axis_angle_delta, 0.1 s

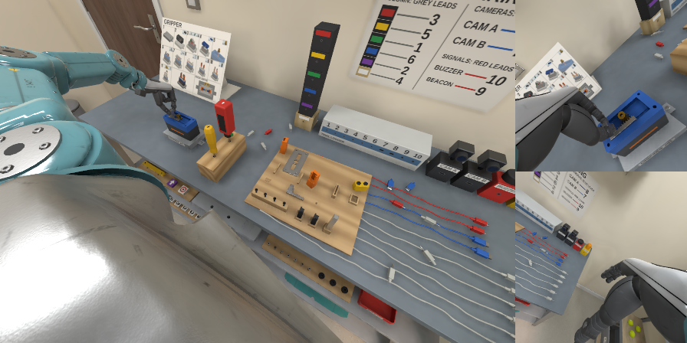R 370 -448 405, 0 0 -100, 100 0 0, 96, tips 15 -12 123, 21 106 124, 4 106 125. L 323 747 115, 2 -2 -100, -98 -22 -1, 1, tips 17 -35 124, 17 -56 126, 7 -45 62. Base. Head 45 52. Camera 99 53 568, 43 43 -79, 71 -71 0

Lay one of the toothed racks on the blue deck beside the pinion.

right position: 0.0 0.0 0.0; thumb: 0.0 0.0 0.0
left position: -0.1 -0.1 0.4; rotation: 0.71 -0.71 0.00 3.5; gripper: 0.0; thumb: 0.2 -1.5 -0.5; index: 0.2 1.6 -0.6; middle: 0.0 0.0 0.0
